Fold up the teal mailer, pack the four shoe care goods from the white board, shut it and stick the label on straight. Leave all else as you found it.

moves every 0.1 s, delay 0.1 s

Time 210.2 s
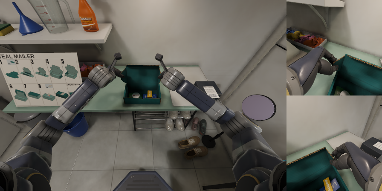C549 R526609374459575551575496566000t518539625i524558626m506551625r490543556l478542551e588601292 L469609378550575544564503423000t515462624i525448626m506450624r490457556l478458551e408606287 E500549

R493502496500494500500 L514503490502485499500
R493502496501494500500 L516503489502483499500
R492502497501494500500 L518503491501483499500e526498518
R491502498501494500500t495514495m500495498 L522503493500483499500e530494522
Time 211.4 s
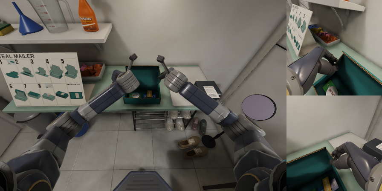C549 R526609373456574551572495569000t517539625i524558626m506551626r490543556l478542551e590602289 L475609374527572564590503458001t519463624i525444627m506451623r490457556l478458551e424606296 E500549

R484506492503511502500e481504509 L504506493502514501500
R484507493504512502500e479503510 L504507493503515501500
R486506494503509501500 L505506494502513501500t495486495m500501500
hold
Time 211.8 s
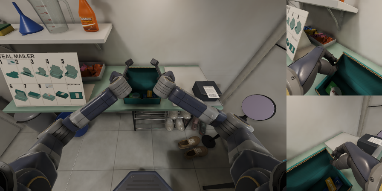C549 R524610371467570564585492553001t517539625i524559626m506552626r490543556l478542551e584604292 L474610373536569563583508445001t519463624i525444627m506452622r490457556l478458551e418610291 E500549

hold
hold
R492505499 L509505497499504500500
R492508494503492500500 L508510492504506501500
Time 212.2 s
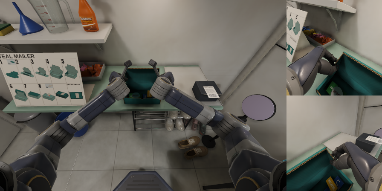C549 R523610371469569565586492550001t517539625i524559626m506552626r490543556l478542551e582605293 L473610372537568563582508443001t518463624i525444627m506452623r490457556l478458551e416611289 E500549

R493513489508488499500 L508515487508508501500t494486495
R494517487510488498500 L508519485510509502500e489519469
R494519487511489498500 L507521485510510502500e488517466
R496521488511490498500 L504521487510509502500t499485495i496515495m500502499e490516465
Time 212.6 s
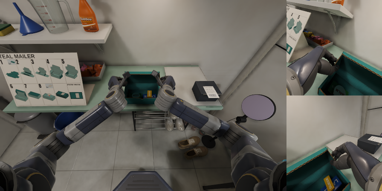C549 R524613368465562570581484556001t516539625i524559626m506553626r490543556l478542551e587610286 L473613369539561569579517441001t517464625i525444627m506451623r490457556l478458551e412617280 E500549

R499520490509492499500t495513495i498488496m500494497 L502519490508507501500
R498515494505495499500 L503514495504505501500
R497510498500497499500
hold
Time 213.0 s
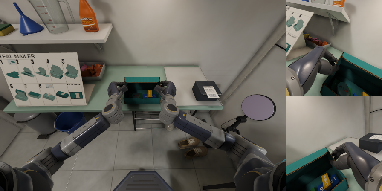C549 R525618365460551576577473558002t516539625i525559626m507553626r490543556l478542551e592615275 L472618365543551574575526439001t518464625i525444627m506452623r490457556l478458551e409622268 E500549

L503506500
Rt495510496i498490497m499496498
Rt498503499i499497499m500499499
Rt500499500i500501500m500501500
Rt500498500i500502500m500503500
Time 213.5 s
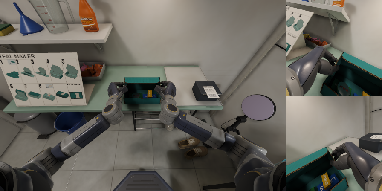C549 R525618365460551576577473559003t516538625i525560627m507553626r490543556l478542551e592615275 L472618365544551574574526439001t518464625i525444627m506452623r490457556l478458551e409622267 E500549

Rt500496500i500503500m500504500
Rt500495500i500503499m500505500
Rt499490500i500508499m500512500r500498504l500498504
Ri499507498m500510499r500499504l500499503
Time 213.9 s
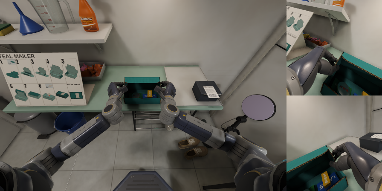C549 R524619364459553575576474560012t516534625i525565626m507558626r490543556l478542551e592615275 L472618365544551574574526439001t518464625i525444627m506452623r490457556l478458551e409622267 E500549

Ri498506498r500498507l501498506
Ri499501500r500500504l501500503
Ri500496501l500500503 Lt497485494i497513495
Rr500500502l500500502
